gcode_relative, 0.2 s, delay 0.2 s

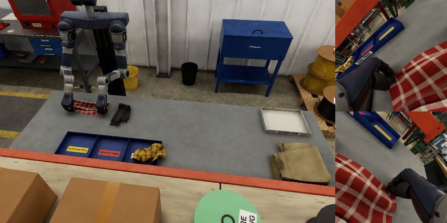R 555 -94 15, 4 0 -100, 100 0 4, 0, tips 14 52 123, 23 50 126, 3 47 125, -12 47 122, -27 49 110. L 551 139 15, 6 0 -100, -100 -2 -6, 0, tips 16 -46 122, 21 -58 126, 4 -54 124, -12 -50 121, -28 -52 109. Base. Camera 1684 790 1183, -71 -9 -70, -11 99 -2

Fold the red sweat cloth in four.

T1 G91 G1 X-1.8 Y0.6 Z10.7 A-0.3 B0.4 C0.4 S0.0
T2 G91 G1 X-0.9 Y-0.5 Z10.0 A0.0 B1.2 C0.0 S0.0
